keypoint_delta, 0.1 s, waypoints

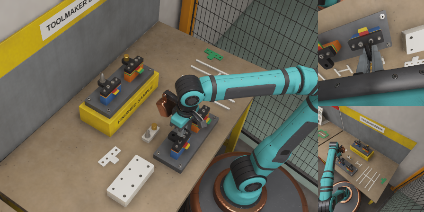R 158 1134 858, 0 100 0, -62 0 -79, 6. Camera 1292, 5 76 65, 100 -7 0

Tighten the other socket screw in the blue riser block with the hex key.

R500502500500499493501499507
